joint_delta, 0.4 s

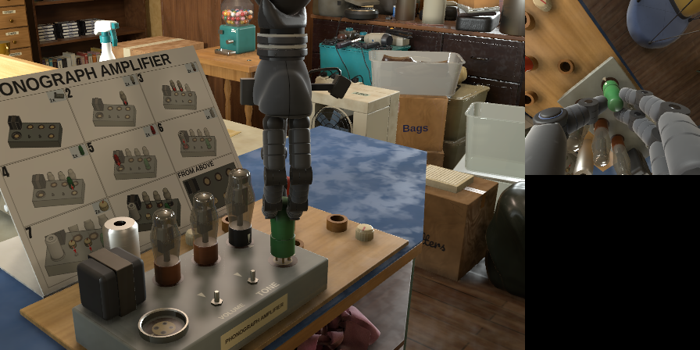R joints 120 27 -116 117 -63 23 45, 649 -44 142, -6 9 -99, -69 71 11, 11, tips 0 -17 175, 15 19 178, -15 13 177. Torso joints 630. Camera 244 540 458, 55 -75 -37, -80 -60 0

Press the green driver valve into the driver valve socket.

R490499497500503489499489t500527486i500474488m500480491
